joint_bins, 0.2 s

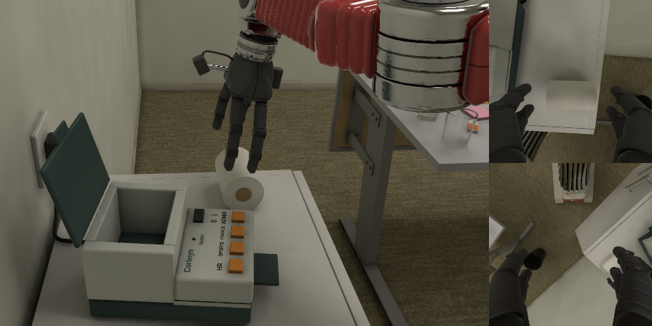R joints 85 13 -62 79 79 -115 -28, 542 -48 274, 0 0 -100, 0 100 0, 126, tips 18 -74 147, 18 74 147, -18 74 147, -18 -74 147. L joints 85 14 -88 47 -105 85 -8, 691 172 104, 12 13 -98, 74 -68 0, 121, tips 18 69 146, 18 -68 146, -18 -68 146, -18 68 147. Torso joints 530. Camera 226 787 504, 51 -71 -49, -80 -60 5

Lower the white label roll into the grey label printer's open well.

128 128 128 128 128 128 128 255 128 128 128 128 128 128 128 128 128 128 128 128 125 125 127 121 127 124 125 246 128 128 128 128 128 128 128 128 128 128 128 128 128
